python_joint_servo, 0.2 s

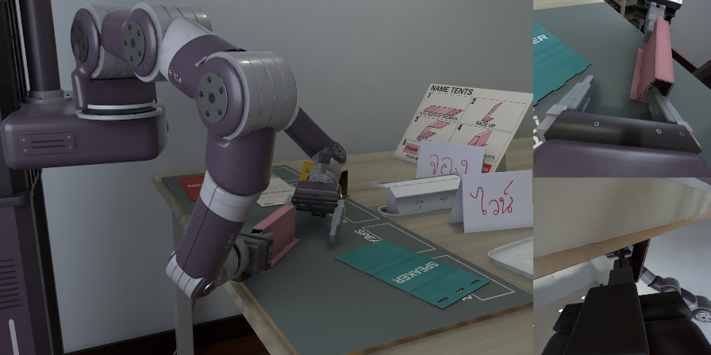R joints 68 91 6 115 -103 -70 148, 294 -222 59, 70 69 -18, -70 72 0, 2. L joints -22 88 26 22 -123 -79 -138, 411 -149 32, -53 -68 -51, -78 63 -2, 94. Torso joints 732. Base. Camera 29 -977 400, 32 91 -27, 94 -33 0
right.servo_j([1.179, 1.583, 0.111, 2.000, -1.802, -1.215, 2.591])
right.gripper.move(0.002)
left.servo_j([-0.377, 1.538, 0.447, 0.377, -2.144, -1.379, -2.409])
left.gripper.move(0.094)
torso.move(0.732)
base.move(0.000, 0.000, 0.000)

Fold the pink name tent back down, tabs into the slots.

right.servo_j([1.182, 1.599, 0.109, 1.983, -1.811, -1.224, 2.599])
right.gripper.move(0.000)
left.servo_j([-0.378, 1.537, 0.452, 0.377, -2.143, -1.372, -2.417])
